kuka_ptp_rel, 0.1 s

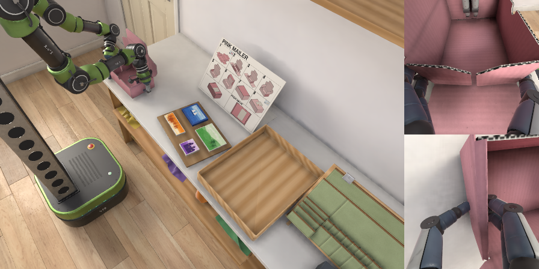R joints -14 8 77 -25 -91 -76, 492 -129 24, -1 25 -97, -2 97 25, 3, tips 0 -9 141, 12 11 143, -12 11 143. L joints 5 24 33 38 -106 -37, 483 71 22, 7 -84 -54, -99 1 -14, 126, tips 0 88 138, 12 -85 139, -12 -76 145. Torso joints 731. Base. Camera 9 -1154 1089, 40 45 -80, 77 -63 4

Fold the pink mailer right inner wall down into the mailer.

R: PTP_REL {A1 1.18, A2 -0.20, A3 0.10, A4 2.08, A5 0.82, A6 -1.17}
R: GRIP(0.0)
